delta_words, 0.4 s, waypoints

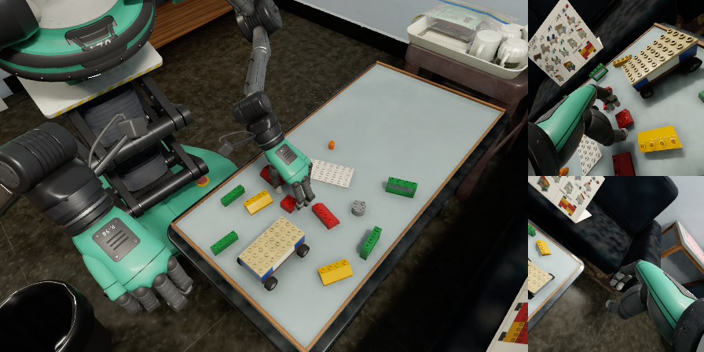R -168 442 201, 0 100 0, 77 0 -63, 29, tips 15 25 124, 24 69 125, 6 69 125, -10 40 66, -22 39 60. L 4 654 499, 0 100 0, -73 0 68, 46, tips 15 -16 125, 23 -78 126, 6 -78 125, -10 -40 66, -21 -39 59. Camera 699, -6 76 65, 100 8 0

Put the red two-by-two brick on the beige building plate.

R right 0 open 1t500500500m500500500r500500499l500500500 L left 1 down 19 near 2 tipaway 0 close 10t500494500i500505500m500505500r499500500l500500500
